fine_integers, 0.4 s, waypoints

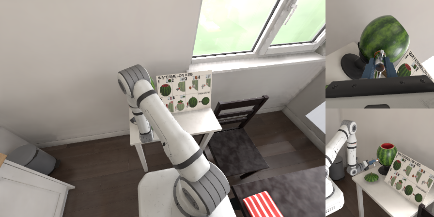R 597 163 166, 100 0 0, 0 -61 79, 25. Base. Head -10 50. Camera -1 137 837, 63 -11 -76, -17 -98 0
59666,16295,16607,16710,8259,16755,2486,0,0,0,-1744,8709

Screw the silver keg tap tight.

59772,16303,16586,18576,6145,18392,45,-4,0,0,-1750,8711
